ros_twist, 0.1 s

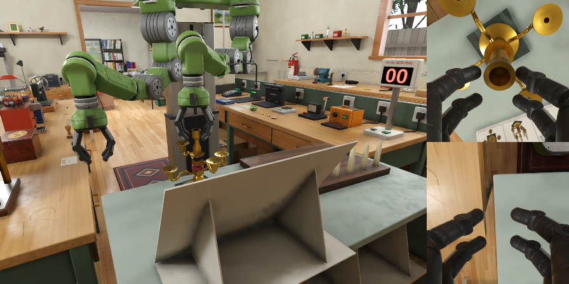R 372 -509 1030, 0 0 -100, 0 100 0, 29, tips 18 -23 147, 18 22 147, -18 22 147, -18 -22 147. L 459 -222 1075, -1 0 -100, 46 89 -1, 37, tips 19 27 147, 18 -27 146, -18 -26 147, -18 26 146. Base. Camera 1176 -513 1321, -85 42 -33, 45 89 -2

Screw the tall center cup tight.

right_twist: {linear: {x: 0.000, y: 0.000, z: 0.000}, angular: {x: 0.00, y: 0.00, z: 0.00}}
right_gripper: {position: 0.030}
right_thumb: {thumb_x: 0.000, thumb_y: 0.000, thumb_z: 0.000}
right_index: {index_x: 0.000, index_y: 0.000, index_z: 0.000}
right_middle: {middle_x: 0.000, middle_y: 0.000, middle_z: 0.000}
right_ring: {ring_x: 0.000, ring_y: 0.000, ring_z: 0.000}
left_twist: {linear: {x: 0.008, y: 0.048, z: -0.006}, angular: {x: 0.02, y: 0.03, z: 2.15}}
left_gripper: {position: 0.038}
left_thumb: {thumb_x: 0.000, thumb_y: 0.000, thumb_z: 0.000}
left_index: {index_x: 0.000, index_y: 0.000, index_z: 0.000}
left_middle: {middle_x: 0.000, middle_y: 0.000, middle_z: 0.000}
left_ring: {ring_x: 0.000, ring_y: 0.000, ring_z: 0.000}
cmd_vel: {linear: {x: 0.000, y: 0.000}, angular: {z: 0.00}}
